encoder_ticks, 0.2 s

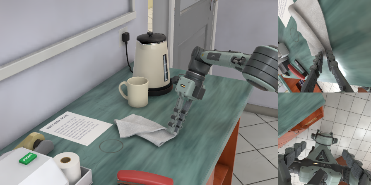R joints 153 15 -98 88 -29 101 -105, 332 27 259, 0 0 -100, 0 -100 0, 116. L joints 24 132 -29 121 99 -90 34, 280 572 31, -20 46 -87, 35 -79 -50, 13. Torso joints 216. Camera -591 962 614, 86 -27 -43, -30 -95 -1
3792,2223,930,3050,1715,3202,848,116,2326,3550,1722,3427,3172,1027,2438,13,216

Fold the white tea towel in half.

3791,2223,930,3050,1715,3202,848,116,2323,3550,1732,3427,3178,1022,2441,31,216
